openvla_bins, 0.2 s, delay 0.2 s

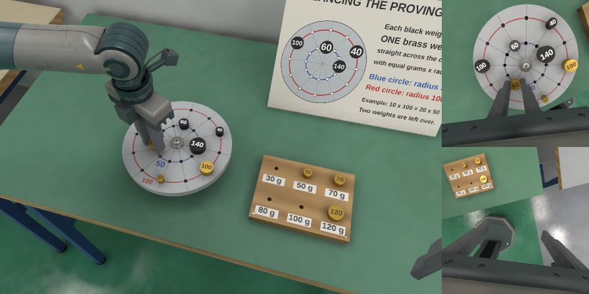R 287 173 373, 2 54 84, 79 51 -35, 128. L -149 -10 764, 2 55 84, 79 50 -35, 25. Base. Camera 721, -2 -54 -84

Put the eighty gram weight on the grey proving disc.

128 128 128 128 128 128 255 129 128 129 128 128 128 0 128 128 128
